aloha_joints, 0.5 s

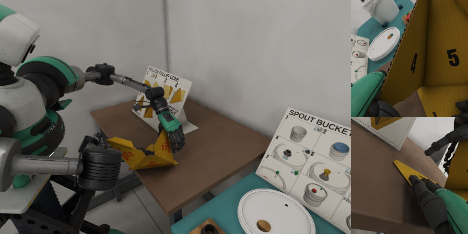R joints 76 -13 -120 101 -165 98 -61, 303 179 779, 30 4 -95, 94 16 30, 30, tips 56 104 74, 26 144 96, 4 154 101, -17 145 98, -40 122 85. L joints 67 71 -72 115 85 -51 -11, 458 194 881, -4 1 -100, -62 79 3, 90, tips 16 11 123, 23 -92 126, 4 -95 126, -12 -95 122, -27 -94 107. Torso joints 247. Base. Camera 483 -535 1392, 1 89 -46, 100 -3 -4
[1.177, 1.232, -1.252, 2.010, 1.481, -0.885, -0.192, 0.94, 0.016, 0.011, 0.123, 0.023, -0.092, 0.126, 0.004, -0.095, 0.126, -0.012, -0.095, 0.122, -0.027, -0.094, 0.107, 1.318, -0.232, -2.093, 1.757, -2.878, 1.712, -1.070, 0.31, 0.056, 0.104, 0.074, 0.026, 0.144, 0.096, 0.004, 0.154, 0.101, -0.017, 0.145, 0.098, -0.040, 0.122, 0.085, 0.247, 0.000, 0.000, 0.000]

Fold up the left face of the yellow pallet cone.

[1.275, 1.164, -1.252, 1.975, 1.506, -0.970, -0.154, 1.00, 0.015, 0.013, 0.123, 0.022, -0.107, 0.124, 0.004, -0.106, 0.125, -0.012, -0.106, 0.122, -0.028, -0.104, 0.102, 1.315, -0.217, -2.084, 1.753, -2.859, 1.681, -1.081, 0.28, 0.056, 0.105, 0.074, 0.027, 0.144, 0.096, 0.006, 0.146, 0.108, -0.018, 0.144, 0.098, -0.040, 0.122, 0.085, 0.247, 0.000, 0.000, 0.001]
